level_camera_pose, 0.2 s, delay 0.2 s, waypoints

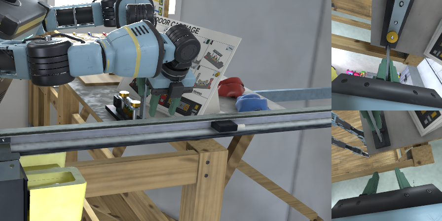R 26 447 1358, -15 93 34, 91 0 41, 45. L -26 433 1474, 14 94 -31, 91 1 42, 6. Base. Camera 555, 2 31 95, 100 -8 0
R507612589485593534591500541045 L494608619514594469591501542006 B500500500

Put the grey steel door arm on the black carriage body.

R506612589 L493610618514594469591500541000
